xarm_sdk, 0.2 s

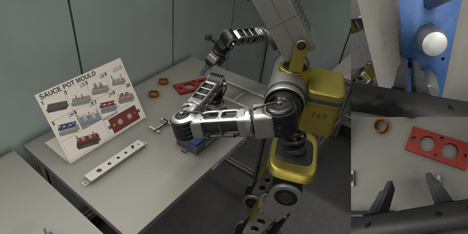R 419 -303 185, 46 -10 -88, -22 -98 0, 60. L 310 -35 83, 0 0 -100, 81 -59 0, 9. Base. Camera 76 1055 944, 28 -75 -60, -94 -35 1
right.set_servo_cartesian([418.8, -302.5, 184.6, -180.0, -28.1, -12.4])
right.set_gripper_position(462)
left.set_servo_cartesian([309.5, -34.5, 83.3, 180.0, 0.3, 54.2])
left.set_gripper_position(67)
base.move(0.0, 0.0, 0.0)

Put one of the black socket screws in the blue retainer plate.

right.set_servo_cartesian([418.7, -302.4, 184.7, -180.0, -28.1, -12.4])
left.set_servo_cartesian([309.6, -34.5, 80.2, 180.0, 0.3, 54.2])
left.set_gripper_position(0)
